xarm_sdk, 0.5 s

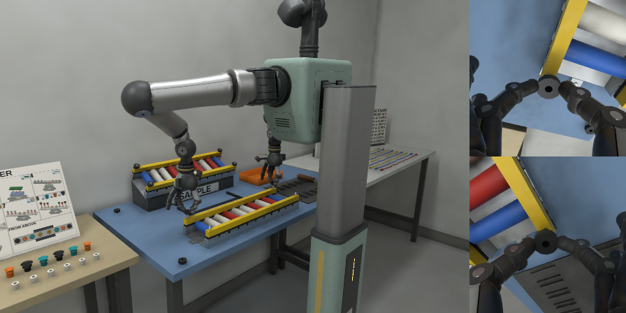R 333 -174 102, 0 0 -100, 92 -40 0, 21, tips 0 -22 144, 23 78 145, 0 17 146, -23 78 145. L 334 327 102, 0 0 -100, -97 -25 0, 20, tips 0 21 144, 23 -78 145, 0 -17 147, -23 -77 145. Base. Camera -609 982 579, 70 -67 -23, -69 -72 0
right.set_servo_cartesian([332.6, -173.6, 101.6, -180.0, -0.2, 66.7])
right.set_gripper_position(139)
right.move_thumb(0.0, -21.8, 144.5)
right.move_index(23.0, 78.2, 145.2)
right.move_middle(0.0, 16.6, 146.1)
right.move_ring(-23.0, 78.5, 145.1)
left.set_servo_cartesian([334.2, 326.5, 101.7, -179.9, -0.2, -75.7])
left.set_gripper_position(137)
left.move_thumb(0.0, 21.0, 144.4)
left.move_index(23.0, -78.1, 144.6)
left.move_middle(0.0, -17.0, 146.5)
left.move_ring(-23.0, -77.5, 144.8)
base.move(0.0, 0.0, 0.0)

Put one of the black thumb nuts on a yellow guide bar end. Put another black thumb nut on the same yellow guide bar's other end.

right.set_servo_cartesian([331.6, -174.0, 87.8, -180.0, -0.2, 66.7])
right.set_gripper_position(38)
right.move_thumb(0.0, -8.8, 139.5)
right.move_index(23.0, 77.8, 145.4)
right.move_middle(0.0, -0.9, 139.0)
right.move_ring(-23.0, 77.9, 145.2)
left.set_servo_cartesian([334.0, 326.4, 88.8, -179.8, -0.2, -75.7])
left.set_gripper_position(35)
left.move_thumb(0.0, 8.7, 139.7)
left.move_index(23.0, -79.0, 144.5)
left.move_middle(0.0, 2.3, 138.8)
left.move_ring(-23.0, -77.6, 144.7)
base.move(0.1, -0.1, 0.0)
